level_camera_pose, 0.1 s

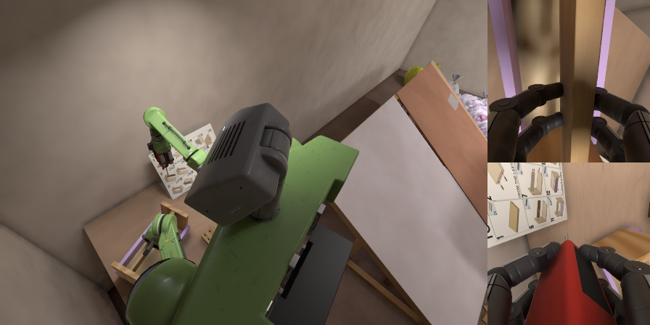R -345 795 732, -8 100 3, 64 8 -77, 17, tips 23 -15 144, 18 18 146, -18 15 145, -18 -17 145. L -354 978 426, -41 90 18, -82 -44 37, 11, tips 18 15 147, 18 -11 144, -18 -11 144, -18 16 147. Base. Camera 1158, 3 74 68, 100 -3 0
R414699433492600503564508423017t500500500i500500500m500500500r500500500 L412745357459590518418456537011t500500500i500500500m500500500r500500500 B500500500

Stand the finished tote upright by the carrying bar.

R424698444492600505559509420002t496532480i500450464m500455466r500547465 L409743358470594513414467539000t500462474i499544467m500545465r500450459
